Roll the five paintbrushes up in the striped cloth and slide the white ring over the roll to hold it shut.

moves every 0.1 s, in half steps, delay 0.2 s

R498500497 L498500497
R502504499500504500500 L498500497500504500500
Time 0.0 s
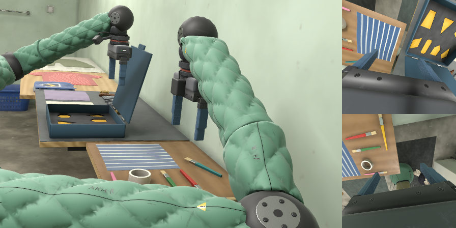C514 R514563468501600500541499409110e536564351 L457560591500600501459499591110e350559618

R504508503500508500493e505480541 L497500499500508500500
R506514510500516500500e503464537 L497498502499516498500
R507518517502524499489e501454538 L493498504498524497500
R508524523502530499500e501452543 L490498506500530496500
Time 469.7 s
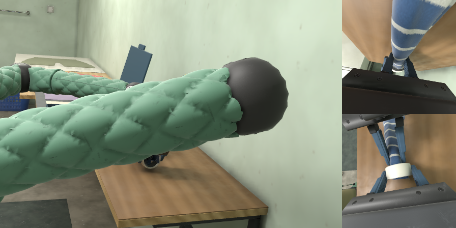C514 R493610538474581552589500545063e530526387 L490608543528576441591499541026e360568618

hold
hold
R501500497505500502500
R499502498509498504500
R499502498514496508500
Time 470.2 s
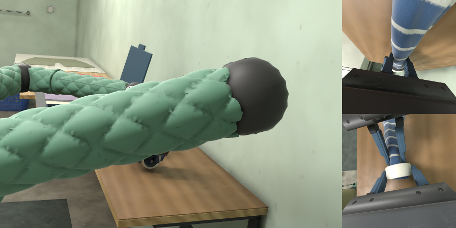C514 R493610538474581552589500545063e530526387 L490608544528576441591499541026e360568618

R497504499518496511500
R500504500519498510500
R497502499519498510500
R497500499517498509500
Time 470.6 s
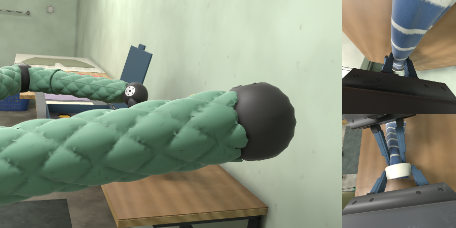C514 R493610538468573560588500547063e533535382 L490609543528576441591499541026e360568618

R497498499516498507500
R497500499513498507500
R500500500513500507500
R502500499510500506500
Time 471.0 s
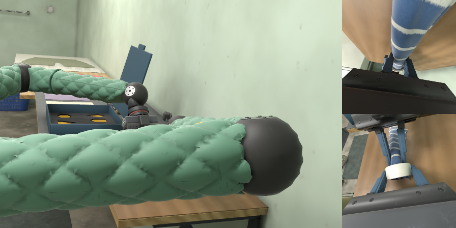C514 R492610538463564568588499548063e536545377 L490608544528576441591499541026e360568618

R499500498507500505500
hold
hold
hold
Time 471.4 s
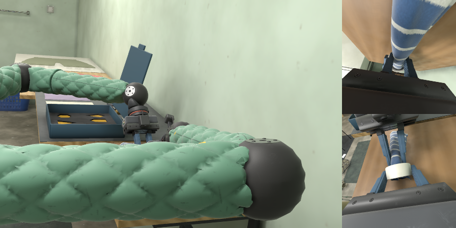C514 R492610539461558571588500548063e537553374 L490608543528576441591499541026e360568618

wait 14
L500500496500500500515
hold
L501500497500502500507
hold
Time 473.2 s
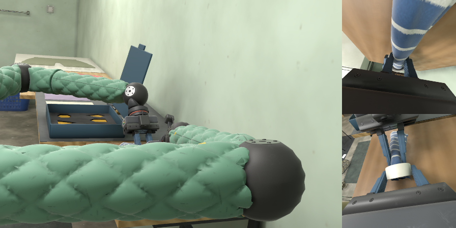C514 R492610539461558572588500548063e537553374 L490608543528576441591499541026e360568618

L500500496500500500497
hold
hold
L499502498500500500497
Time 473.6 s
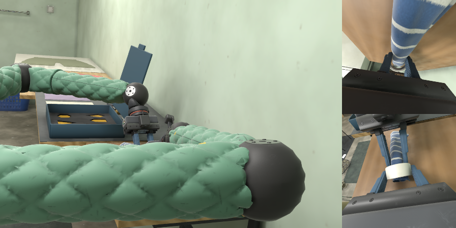C514 R492610539461558572588500548063e537553374 L490608543528576441591499541038e360568618

hold
hold
L500500496
L500500496500500500497
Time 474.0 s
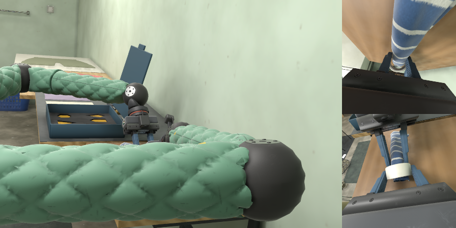C514 R492610539461558572588500548063e537553374 L490609544528576441591499541037e360568618

hold
hold
L501500497500500500509
L499500498
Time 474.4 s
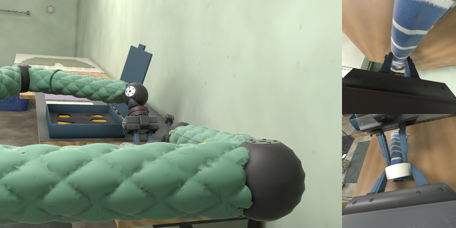C514 R492610539461558572588500548063e537553374 L490609543528575441591499541032e360568618

L499500498500500500517
L497498499
L497498502500500500507
L496496505
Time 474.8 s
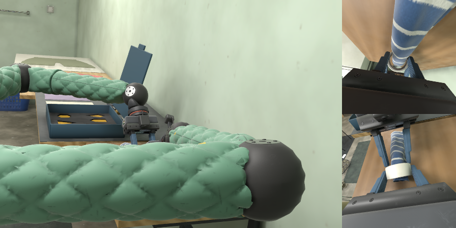C514 R492610539461558572588500548063e537553374 L490608544528575440591499541049e360568618

L497494506501500502506
L493488508
L492482511500500500506
L492478514
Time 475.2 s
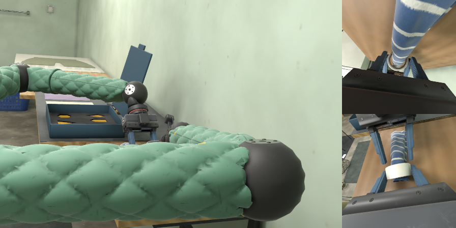C514 R492610539461558572588500548063e537553374 L489607546528576441591499541062e358568618

L491480517503500501500
L489486518508498502500
L487492518512498505504e477490499
L484498520517498509500e479488500
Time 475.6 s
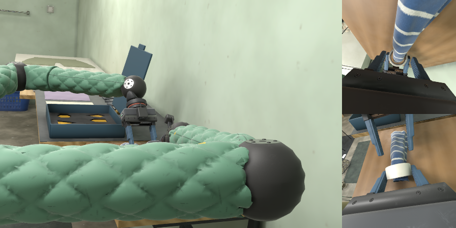C514 R492610539461558572588500548063e537553374 L487603549528576442591499541068e356567618

L483502523520496512500
L483504523522496511500
L483506523522496511500
L485504518517496509500
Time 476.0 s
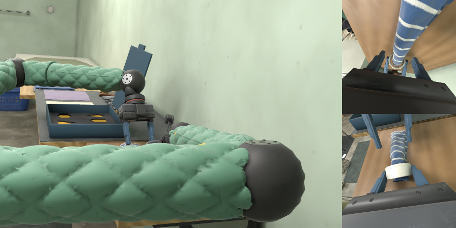C514 R492610539461558572588500548063e537554374 L484603555524585452590499544072e354563618

L490500510513498507505
L495500503
hold
hold
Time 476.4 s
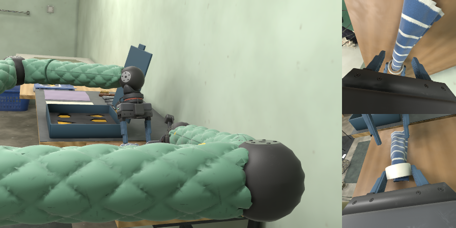C514 R492610539461558572588500548063e537554374 L481603559520591463589499545077e354562618

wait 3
L496502505503500501503
L493506513506500503500
L492510523510500506500
L491512528513502507500
